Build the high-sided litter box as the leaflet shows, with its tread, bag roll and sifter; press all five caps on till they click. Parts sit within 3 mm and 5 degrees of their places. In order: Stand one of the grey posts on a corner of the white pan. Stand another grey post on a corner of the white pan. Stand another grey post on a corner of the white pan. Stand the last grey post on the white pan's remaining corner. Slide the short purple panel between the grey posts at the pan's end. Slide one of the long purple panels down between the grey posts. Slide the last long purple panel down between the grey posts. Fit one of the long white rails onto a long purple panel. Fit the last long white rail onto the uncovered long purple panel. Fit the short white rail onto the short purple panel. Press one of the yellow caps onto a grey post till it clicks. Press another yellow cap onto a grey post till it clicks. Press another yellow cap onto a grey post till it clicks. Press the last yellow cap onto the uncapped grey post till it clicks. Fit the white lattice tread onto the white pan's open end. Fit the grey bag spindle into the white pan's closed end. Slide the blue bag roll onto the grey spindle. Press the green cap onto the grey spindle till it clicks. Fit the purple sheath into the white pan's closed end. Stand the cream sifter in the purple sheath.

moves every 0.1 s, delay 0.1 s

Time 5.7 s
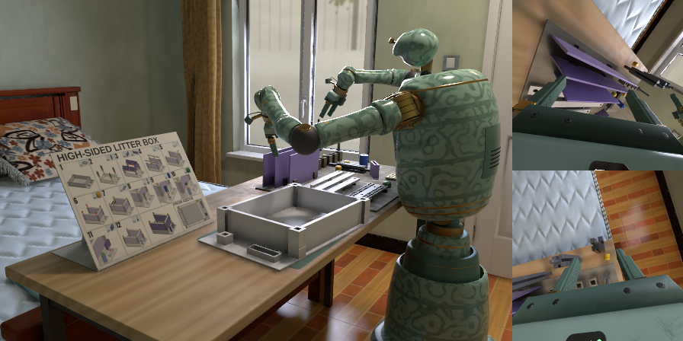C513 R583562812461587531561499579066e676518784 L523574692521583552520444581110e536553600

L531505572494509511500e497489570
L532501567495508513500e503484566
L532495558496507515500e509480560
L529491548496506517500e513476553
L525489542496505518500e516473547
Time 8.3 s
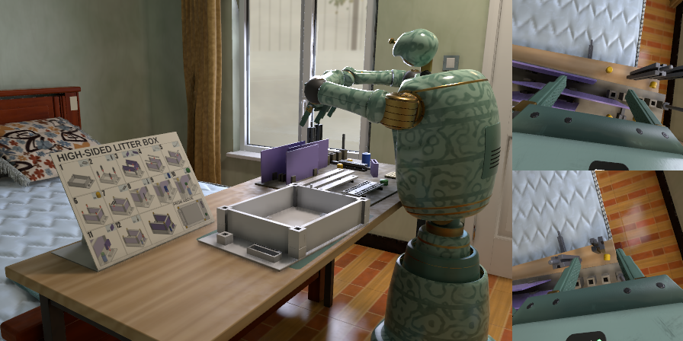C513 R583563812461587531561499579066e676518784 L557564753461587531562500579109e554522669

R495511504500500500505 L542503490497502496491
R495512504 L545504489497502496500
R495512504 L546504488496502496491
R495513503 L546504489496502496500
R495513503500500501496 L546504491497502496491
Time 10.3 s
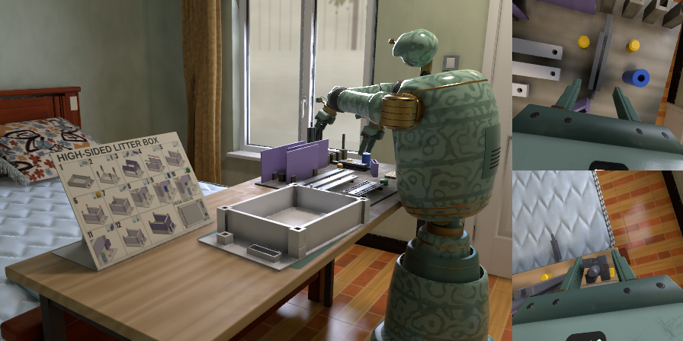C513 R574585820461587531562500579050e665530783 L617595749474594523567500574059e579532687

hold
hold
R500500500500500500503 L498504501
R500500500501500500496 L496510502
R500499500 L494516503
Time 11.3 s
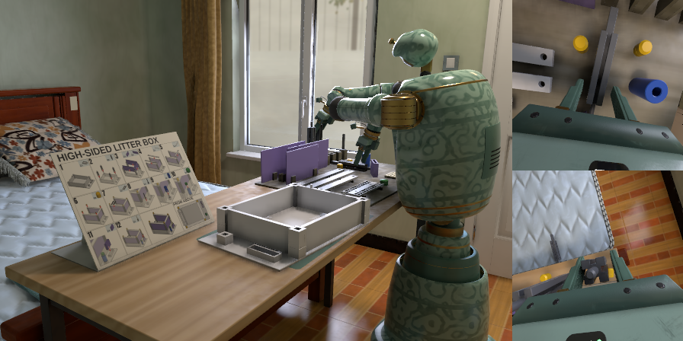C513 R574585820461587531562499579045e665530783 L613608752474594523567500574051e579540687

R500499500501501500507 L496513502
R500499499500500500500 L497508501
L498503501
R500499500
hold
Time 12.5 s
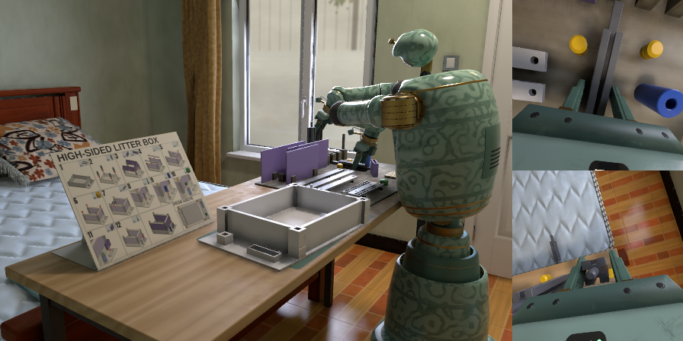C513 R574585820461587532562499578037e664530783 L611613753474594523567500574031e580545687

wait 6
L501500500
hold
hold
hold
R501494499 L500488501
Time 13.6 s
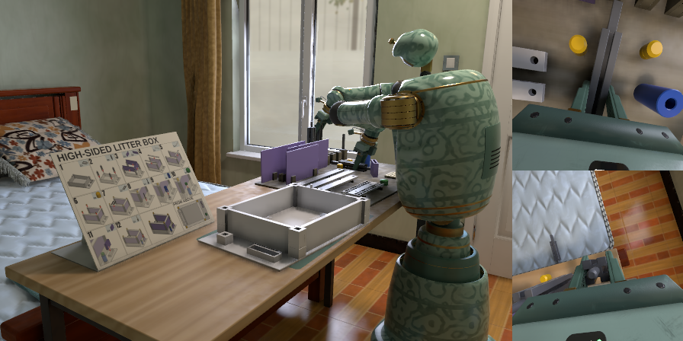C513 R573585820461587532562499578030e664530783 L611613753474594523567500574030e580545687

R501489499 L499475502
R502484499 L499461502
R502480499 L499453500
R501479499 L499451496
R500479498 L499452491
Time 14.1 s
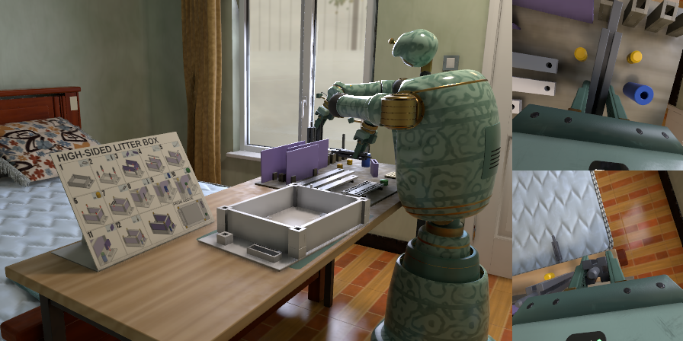C513 R574579820461587532562499578030e665527783 L611597754475594523567500574030e578535687

R500479498 L497453487
R500479498 L495454483
R502480498 L491456483500499498500
R503479498 L486458484500497496500
R504480497 L481464482500495493500e478482480
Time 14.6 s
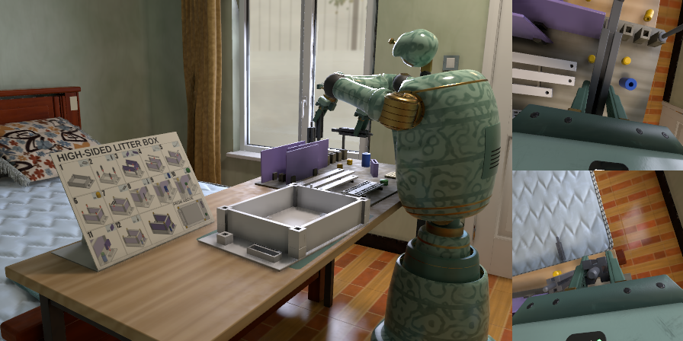C513 R574568820461587532562499578030e665521782 L609572747476594524567499574030e572518682

R505479497 L478467479500492490500e472488475
R505480496 L474472476500491487500e469491471
R504480496 L472475476500490486500e468493467
R504480496 L471475477500489486500e471494466
R503480496 L472475478500489486500e474497466
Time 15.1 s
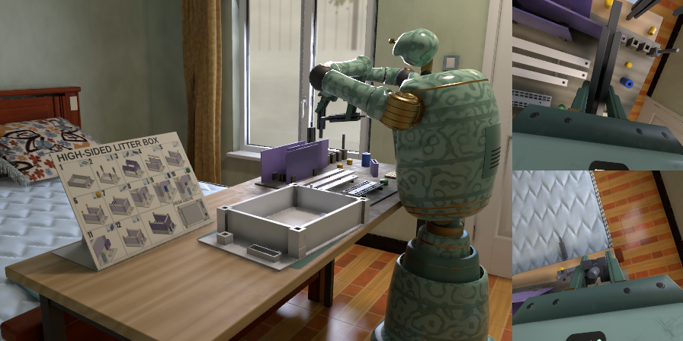C513 R576557818461587532562499578030e668516782 L596555736492597522554486583030e557511667

R504480495 L473476479501489485500
R504483492 L473478480501489485500
R504485492 L474482482501490485500
R505485491 L477486483500490486500
R505487489 L480491486500489486500
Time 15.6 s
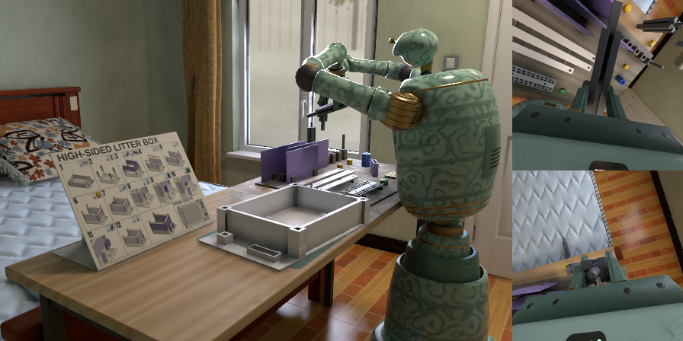C513 R578548815461587532562499578030e669511780 L582544726512596524533473591030e544511649

R504489487 L482495490501489485500
R503491486500501500500 L482497492501490485500
R503493484 L482497492501490486500
R503494482 L483496492501489486500
R504494481 L483495493501489486500
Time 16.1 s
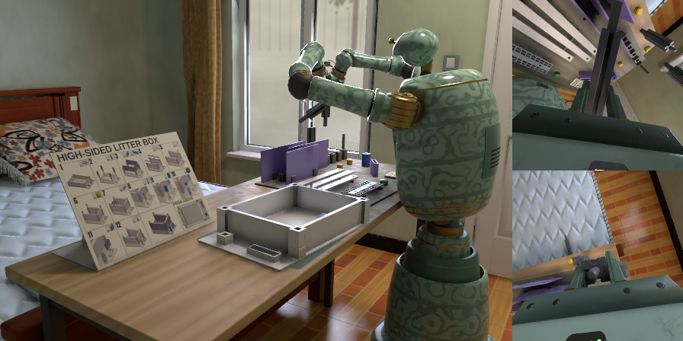C513 R580542808462586532563499578030e672507780 L570540719535589530503467594029e537516636

R504496481500501500500 L483496493501490486500
R503497480 L483496494501490485500
R503497479 L483496495501490485500
R504497479 L484496495501490486500
R504496480 L484497493501490486500
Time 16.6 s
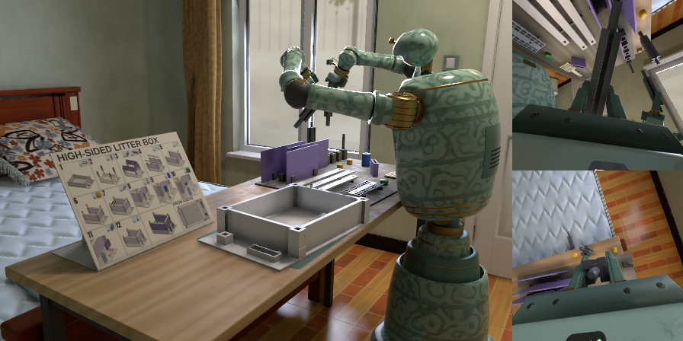C513 R582540797462586533564499577030e674505779 L561538716552576540475468591029e534523627

R504496480500501500500 L483498492501489486500
R504496478 L481497493501489486500
R504497479 L481495493501490485500
R504496480 L481495493501490485500
R504496480 L480496493501489486500e499515486
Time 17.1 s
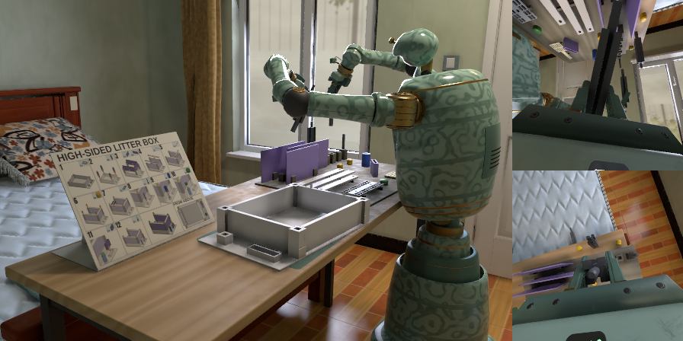C513 R583539786462586534565499576030e676502779 L551536713561559553450478583029e533529618

R503496480499501500500 L481496493502489486500e500519488
R503497480 L482497493502490486500e500521489
R503497481 L483496493501491487500e501519491
R503498484 L486496494500492488500e501516493
R503497488 L489496495501494491500e501511494
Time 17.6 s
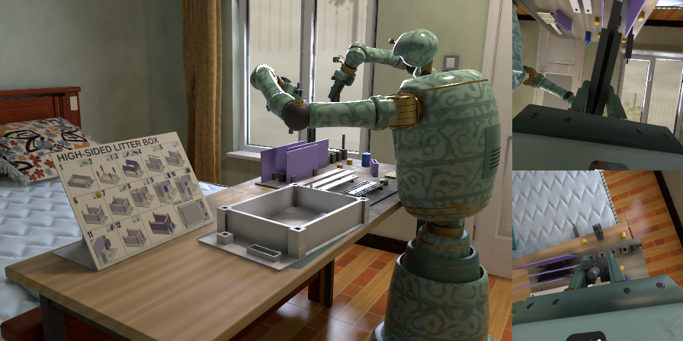C513 R585537775462586533565499576030e675500777 L540535709563541566430492571029e533538611

R503498491 L492498497501495493500e501508496
R501498495500501500500 L496498499e501504498
hold
hold
hold
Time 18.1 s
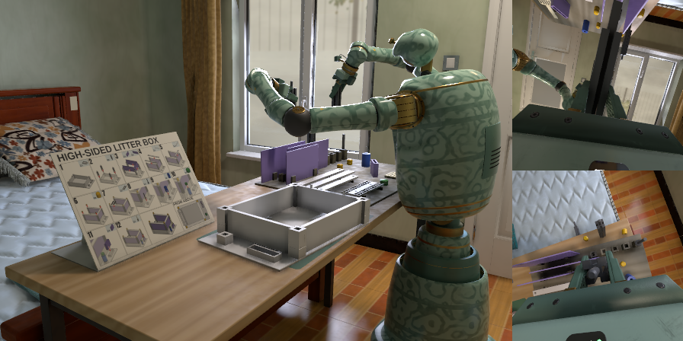C513 R585537771463586534566499575030e674499776 L536533708562534571425500566029e533542609

hold
hold
B500501500
B499504500
B497508500
B496513500
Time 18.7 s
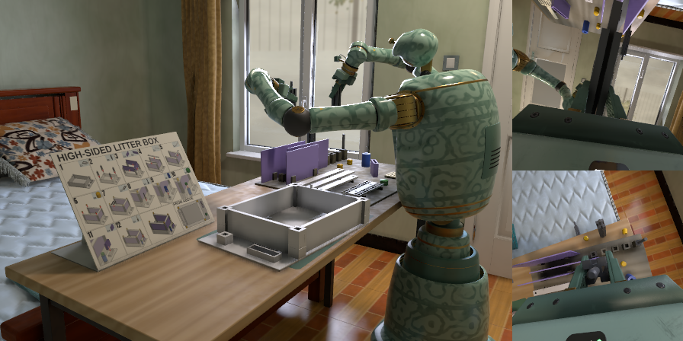C513 R585537771462586533566500575030e674499776 L536534707562534571425500566029e533542609

L500499498 B495517500
B493521500
B492525500
R501499499 B491529500
B489533501
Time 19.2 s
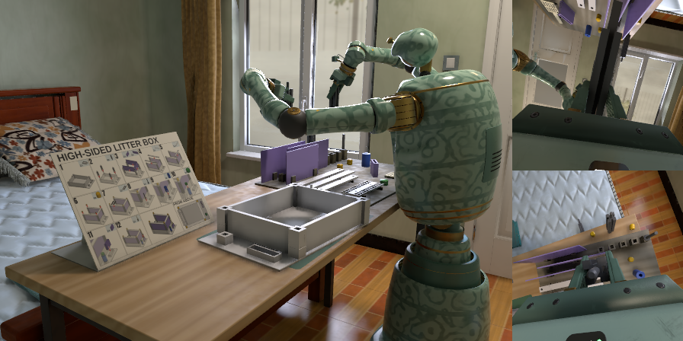C513 R581537759462586533566500575030e670499766 L531533696562534571425499566029e528542599

B488536501
B488539500
B487543500
B485546500
B484548500
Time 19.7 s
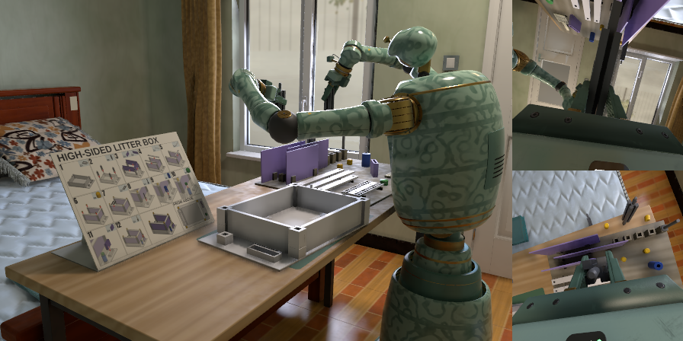C513 R572537739462586533566500575030e662499746 L522534675562535571425500566029e520542579

B484549501
B484551501
B484553500
B483554500
B482555500
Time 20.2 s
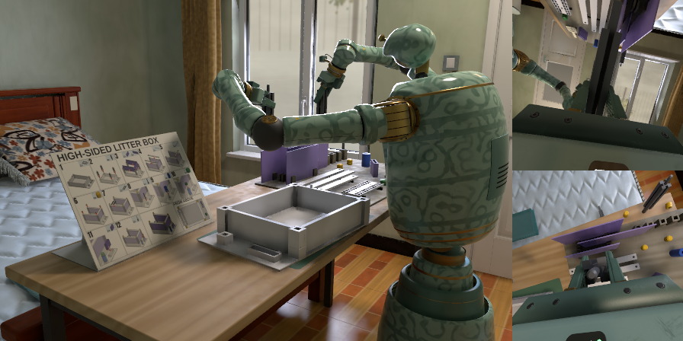C513 R560537711462586533566499575030e650499719 L511534647562534571425499566029e509542552

B482555500
B482555501
B483555501
B483553500
B483552500
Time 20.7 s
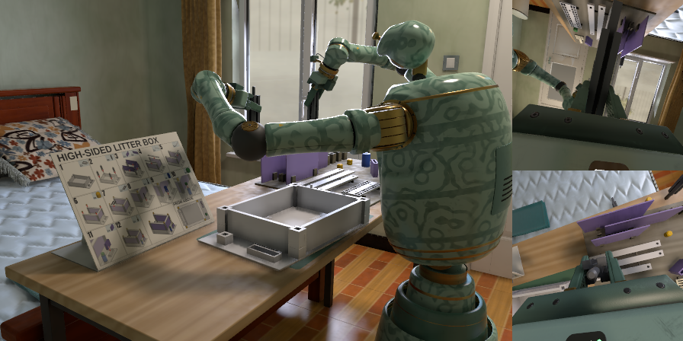C513 R549537684462586533566499576030e638499689 L500534620561534571425499566029e498542522

B484551500
B485549501
B485547501
B485546500
B487542500
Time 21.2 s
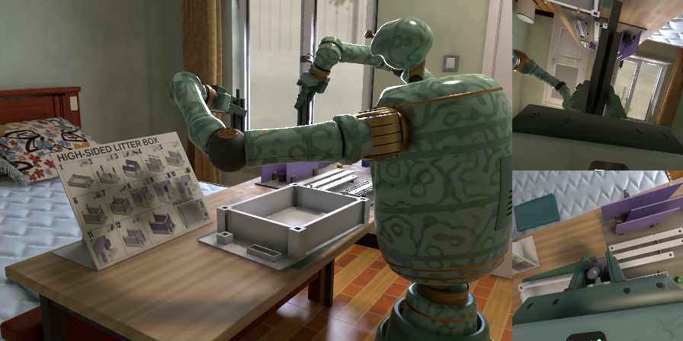C513 R538537657462586533565499576030e627499662 L489534593561534571424500566029e487542494

B488539500
B488536500
B489533500
B491528501
B492525501
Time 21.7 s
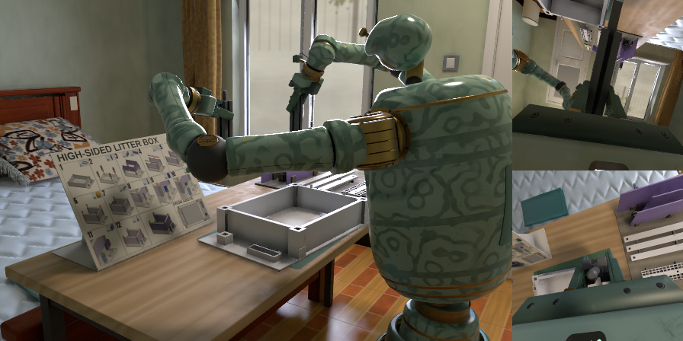C513 R529537634462586533565499576030e619499642 L480533570561534571424499565029e478542474

B493521500
B495517500
B496512500
B498507500
B499504500
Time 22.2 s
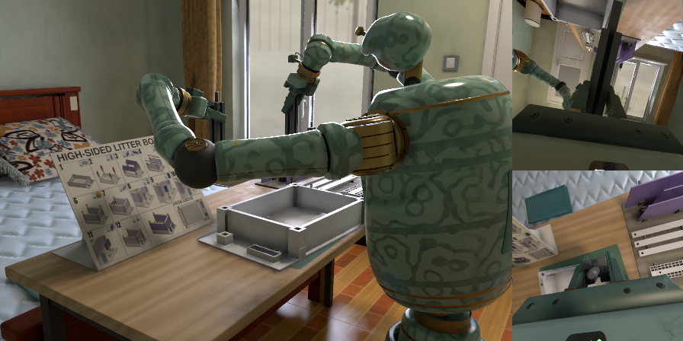C513 R526537625462586533565499576030e615499631 L476534561561534571424499565029e474542463

hold
hold
hold
hold
hold
R502507501 L503507501
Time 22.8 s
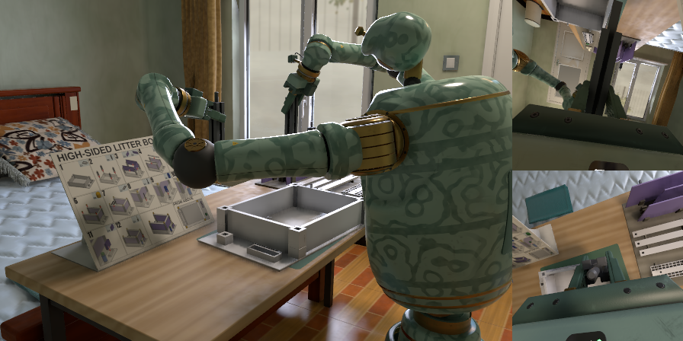C513 R525537625462586533565499576030e614499630 L476534561561534571424499565029e474542462

R505515504 L505516503
R507523507 L506524506
R509529508 L506530508500500499500
R508533506 L506533507
R506532504 L506534505
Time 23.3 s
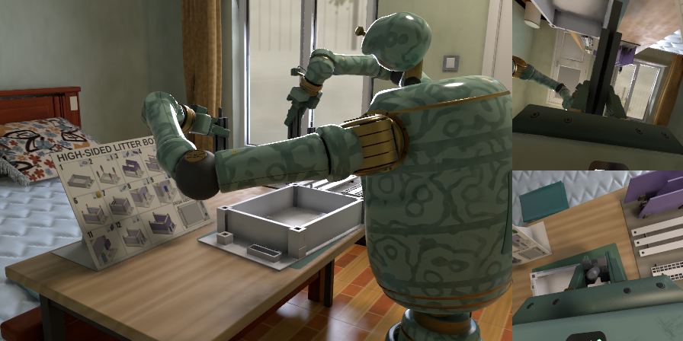C513 R528549628462586533565499576030e617504633 L479546564562534571424500565029e475547462

R505530502 L504533502500499500500
R504526501 L502528501
R502520500500500499500 L501522501
R500514500 L501515501
R499507499 L501508500
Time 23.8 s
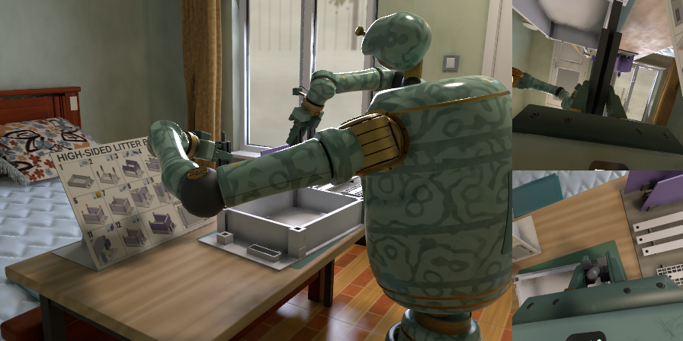C513 R530562629463587533565499576030e618511636 L480560565561533572424500565029e477555461

R500501499
hold
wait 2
R501501499
R501503499500500501500
R501504499
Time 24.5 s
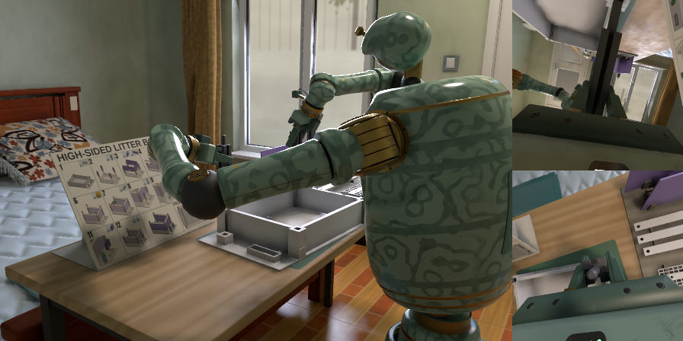C513 R530565629463587533565499576030e618512637 L480563565561534572424500565029e477556461

R501505500
R501505500
R501505499
R501504499
R501505500
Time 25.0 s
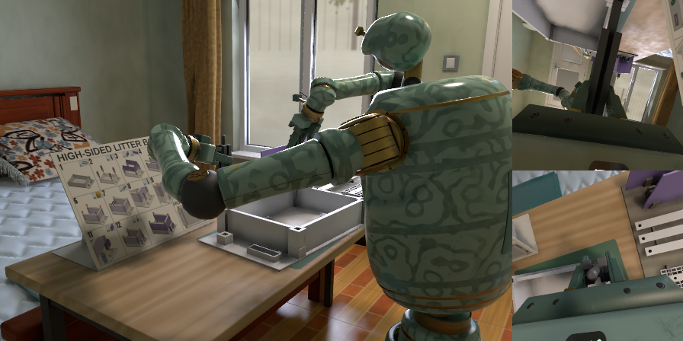C513 R530568629462586533565499576030e618514637 L480562565561534572424500565029e477556461

R501505500
R500505500
R500505500
R500504500
R500504499
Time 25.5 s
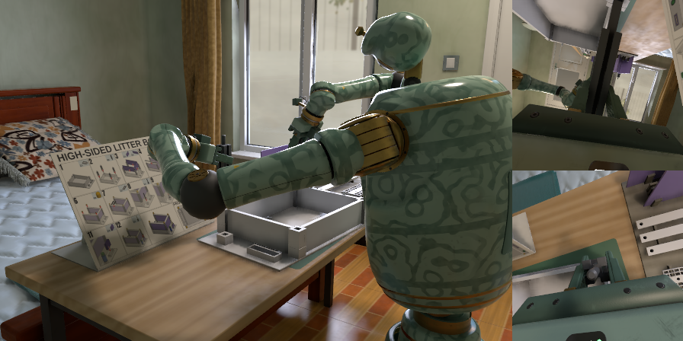C513 R530570629462586533565499576030e618516637 L480562565561534572424500565029e477556461

R500505499
R500505500
R501505500
R501505500
R501505499
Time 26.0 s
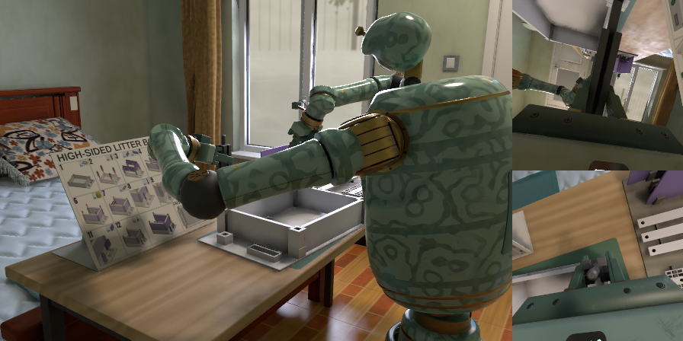C513 R530574629462587533565499576030e617517638 L480562565561534572424500565029e477556461

R500504499
R500504500
R501504500
R501503500
R501503499
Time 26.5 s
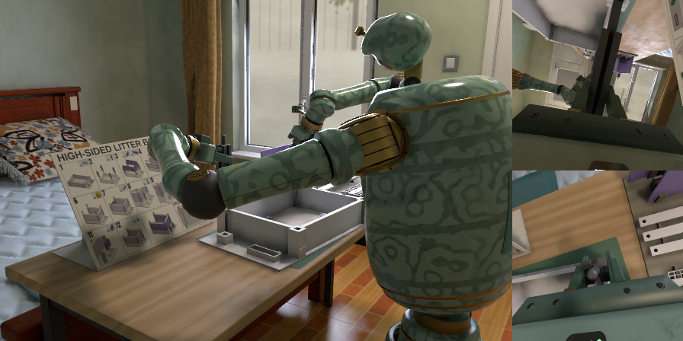C513 R530576629462586533565499576030e617518638 L480562565561534572424500565029e477556461

R500499500
hold
hold
R501499499
hold
